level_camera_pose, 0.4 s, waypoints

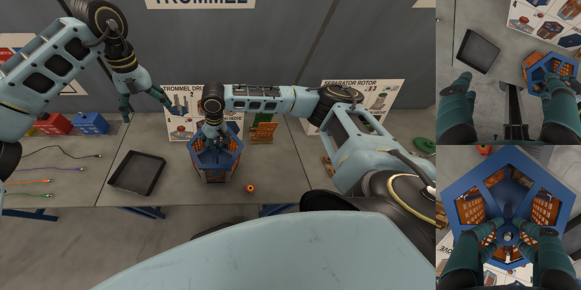R -12 482 330, 0 100 0, -85 0 -52, 12, tips 19 -14 130, 19 14 130, -19 13 131, -19 -15 130. L -216 315 341, 0 100 0, 94 0 33, 112, tips 19 66 131, 19 -66 131, -19 -66 131, -19 66 131. Base. Camera 693, 0 83 55, 100 0 0
R497620332500600500415500448012t500500500i500500500m500500500r500500500 L446579335500600500594500533112t500500500i500500500m500500500r500500500 B500500500

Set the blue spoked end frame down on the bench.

R497617333500600500415500448000t499519491i501472484m501471484r501530484
